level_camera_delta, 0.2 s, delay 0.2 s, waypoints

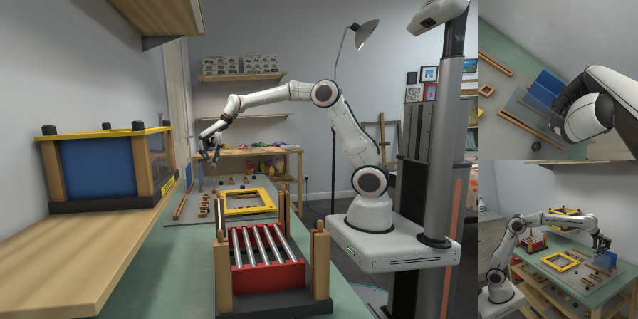R -141 197 1127, 0 100 0, -100 0 -7, 0, tips 21 55 176, 33 75 177, 8 74 177, -15 61 79, -31 60 72. Base. Camera 342, -1 18 98, 100 5 0

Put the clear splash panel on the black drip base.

R500500500t502517494i499493498m500492496r500501500l501499501 B500500501
